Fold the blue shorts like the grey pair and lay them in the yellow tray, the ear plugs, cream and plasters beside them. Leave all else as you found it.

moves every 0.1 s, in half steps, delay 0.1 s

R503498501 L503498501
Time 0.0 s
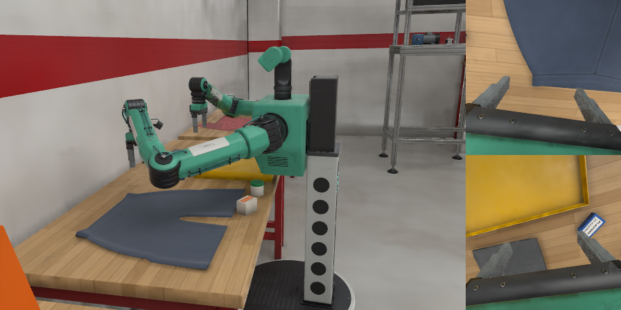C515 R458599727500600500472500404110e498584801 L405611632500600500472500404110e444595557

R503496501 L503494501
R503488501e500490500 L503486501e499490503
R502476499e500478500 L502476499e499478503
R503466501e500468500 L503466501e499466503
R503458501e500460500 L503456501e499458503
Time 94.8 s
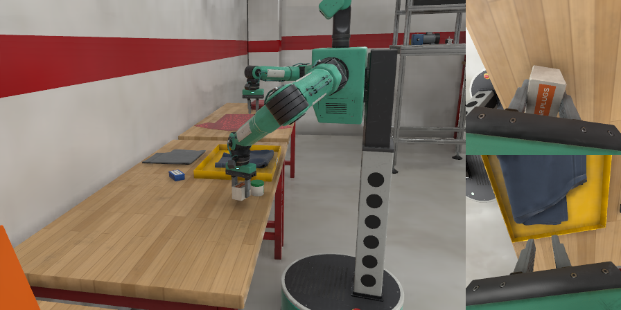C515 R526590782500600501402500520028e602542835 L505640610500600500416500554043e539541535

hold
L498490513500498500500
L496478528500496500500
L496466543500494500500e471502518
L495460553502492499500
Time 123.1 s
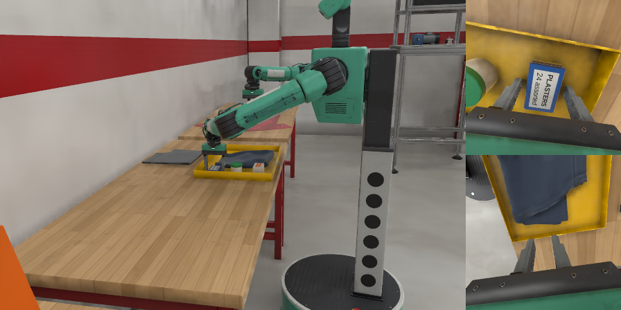C515 R526590782500600500402500520028e602542835 L475644707499600500402500521072e497571618

L502442499
L503444498
L502450499501500497500
L503472498
hold
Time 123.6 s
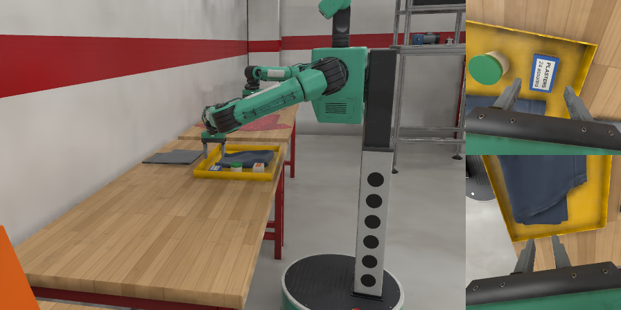C515 R526590782500600500402500520028e602542835 L475630707500600500402500521072e494565617

L501498497
hold
hold
R501498497500500500540 L503496498501500502538
R502494496500500500540 L505484497
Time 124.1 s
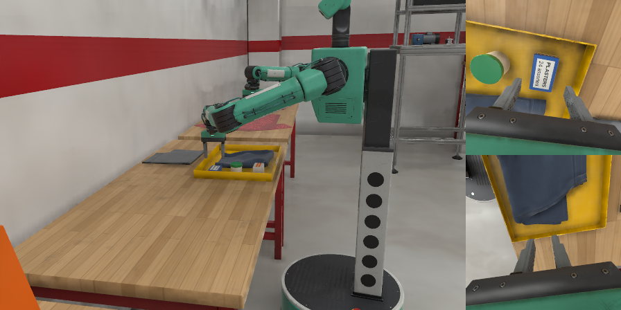C515 R526590782500600500402500520028e602542835 L475630707501600500402501521072e494564616

R505488497500500500540 L508468495
R505480497500500500540 L517446494e490474492
R505476497500500500540 L525430491e489466490
R506474494500500500540 L528420488
R508474495500500500540 L529418487500502500500
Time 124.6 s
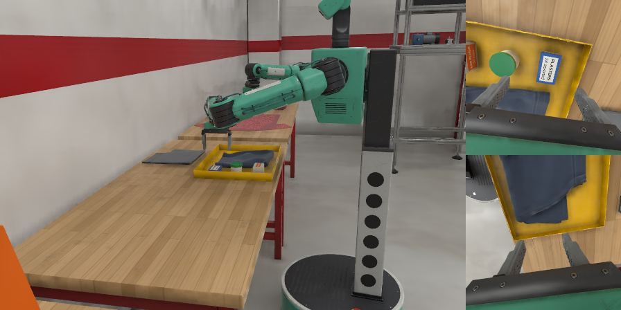C515 R526586782500600500402500520068e602541835 L479617706500600500402500521110e492559614

R508476495500500500536 L527422486
R505476497 L525422487
R505476497 L525422487
R507474496 L525420484
R507474496 L525418484
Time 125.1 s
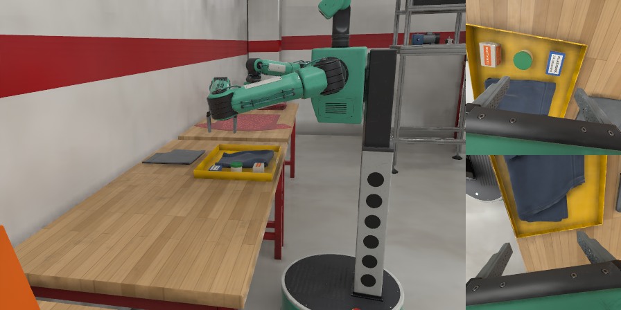C515 R528580782500600500402500520110e603539835 L485598703499600500402499521110e491551610

R507476496 L525418484e494458494
R507476496 L525422484e493448493
R510474496 L527422486e493434493
R510474496 L527422483e495430489
R507476496e496490500 L523422481e497424488
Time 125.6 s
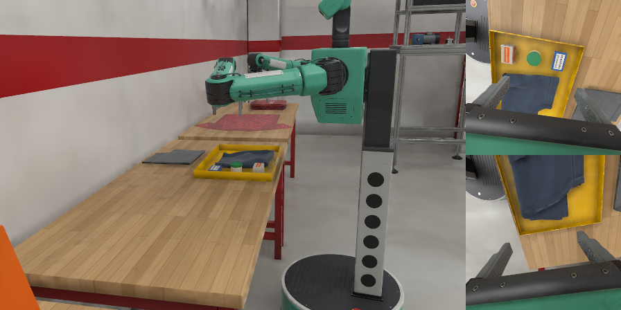C515 R530573781500600500402500520110e603537836 L493574699499600500402499522110e489538608

R506480494 L520438483e502444487
R504484495 L516454488
R503494498 L509478492
hold
hold
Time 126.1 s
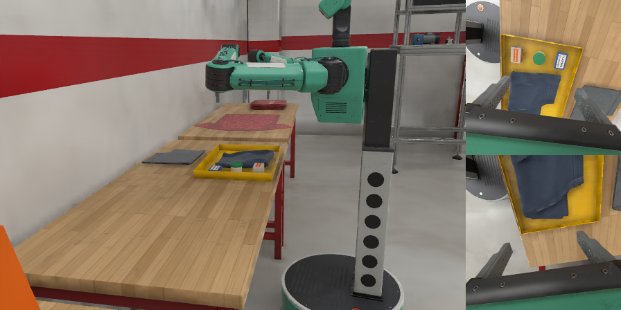C515 R531570781500600500402500520110e603534836 L496562696499600500402499521110e489525605

hold
hold
hold
hold
hold
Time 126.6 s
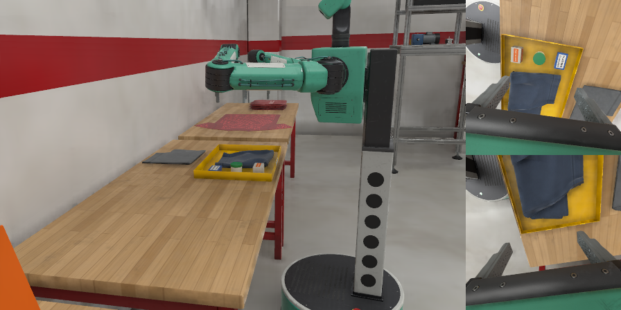C515 R530570781500600500402500520110e603534836 L496562696500600500402500521110e489525605

hold
hold
hold
hold
hold
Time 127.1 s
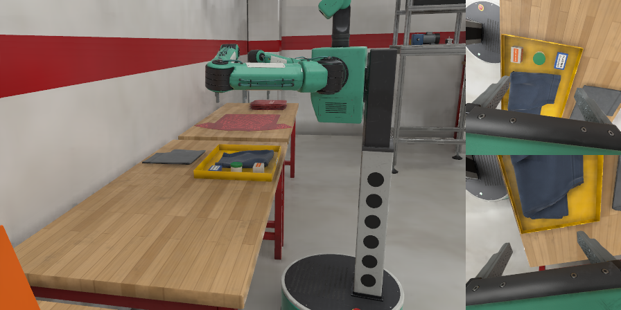C515 R530570781500600500402500520110e603534836 L496562696500600500402500521110e489525605

done
